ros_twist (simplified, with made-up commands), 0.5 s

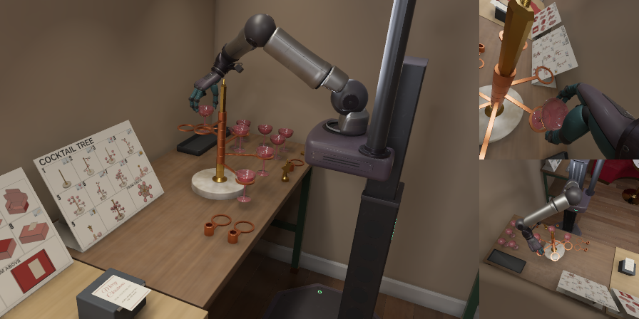R 616 -61 290, 4 0 -100, 51 86 2, 68, tips 16 4 125, 24 87 126, 6 87 125, -10 43 55, -22 42 51. Base. Camera -151 1326 775, 37 -84 -41, -90 -42 6

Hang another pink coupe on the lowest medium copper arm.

twist: {linear: {x: 0.000, y: 0.001, z: -0.059}, angular: {x: -0.03, y: 0.00, z: 0.00}}
gripper: {position: 0.053}
thumb: {thumb_x: 0.000, thumb_y: 0.000, thumb_z: 0.000}
index: {index_x: 0.000, index_y: 0.000, index_z: 0.000}
middle: {middle_x: 0.000, middle_y: 0.000, middle_z: 0.000}
ring: {ring_x: 0.000, ring_y: 0.000, ring_z: 0.000}
little: {little_x: 0.000, little_y: 0.000, little_z: 0.000}
cmd_vel: {linear: {x: 0.000, y: 0.000}, angular: {z: 0.000}}
